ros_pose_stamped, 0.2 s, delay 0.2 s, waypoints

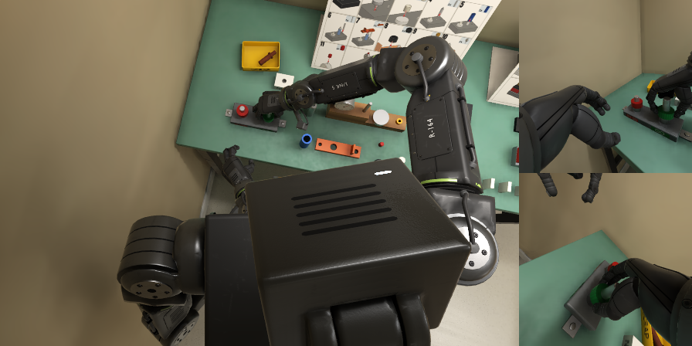R 432 27 55, -1 0 -100, 11 99 0, 29, tips 11 18 104, 20 59 105, 5 60 105, -8 34 49, -18 34 44. L 298 102 118, 55 -18 -82, -60 -76 -23, 39, tips 12 -13 104, 20 -66 105, 5 -65 105, -9 -34 56, -18 -33 50. Base. Camera 119 62 1004, 15 0 -99, -2 -100 0
right_pose: {position: {x: 0.4320, y: 0.0275, z: 0.0549}, orientation: {x: -0.057, y: -0.998, z: 0.000, w: 0.004}}
right_gripper: {position: 0.0287}
right_thumb: {thumb_x: 0.0114, thumb_y: 0.0180, thumb_z: 0.1044}
right_index: {index_x: 0.0203, index_y: 0.0586, index_z: 0.1052}
right_middle: {middle_x: 0.0050, middle_y: 0.0600, middle_z: 0.1053}
right_ring: {ring_x: -0.0081, ring_y: 0.0338, ring_z: 0.0491}
right_little: {little_x: -0.0178, little_y: 0.0335, little_z: 0.0442}
left_pose: {position: {x: 0.2980, y: 0.1024, z: 0.1181}, orientation: {x: -0.890, y: 0.343, z: -0.301, w: 0.016}}
left_gripper: {position: 0.0394}
left_thumb: {thumb_x: 0.0124, thumb_y: -0.0134, thumb_z: 0.1044}
left_index: {index_x: 0.0196, index_y: -0.0656, index_z: 0.1051}
left_middle: {middle_x: 0.0055, middle_y: -0.0652, middle_z: 0.1048}
left_ring: {ring_x: -0.0087, ring_y: -0.0340, ring_z: 0.0556}
left_little: {little_x: -0.0181, little_y: -0.0329, little_z: 0.0501}
base: {forward: 0.0000, left: 0.0000, turn_left: 0.000}

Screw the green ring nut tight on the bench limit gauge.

right_pose: {position: {x: 0.4328, y: 0.0283, z: 0.0552}, orientation: {x: -0.186, y: -0.983, z: -0.004, w: 0.002}}
right_gripper: {position: 0.0149}
right_thumb: {thumb_x: 0.0139, thumb_y: 0.0264, thumb_z: 0.1034}
right_index: {index_x: 0.0194, index_y: 0.0558, index_z: 0.1051}
right_middle: {middle_x: 0.0052, middle_y: 0.0560, middle_z: 0.1040}
right_ring: {ring_x: -0.0081, ring_y: 0.0348, ring_z: 0.0480}
right_little: {little_x: -0.0177, little_y: 0.0345, little_z: 0.0435}
left_pose: {position: {x: 0.2975, y: 0.1037, z: 0.1181}, orientation: {x: -0.890, y: 0.343, z: -0.302, w: 0.015}}
left_gripper: {position: 0.0404}
left_thumb: {thumb_x: 0.0126, thumb_y: -0.0127, thumb_z: 0.1043}
left_index: {index_x: 0.0205, index_y: -0.0657, index_z: 0.1056}
left_ring: {ring_x: -0.0087, ring_y: -0.0340, ring_z: 0.0547}
left_little: {little_x: -0.0183, little_y: -0.0331, little_z: 0.0488}
base: {forward: 0.0004, left: 0.0002, turn_left: 0.000}
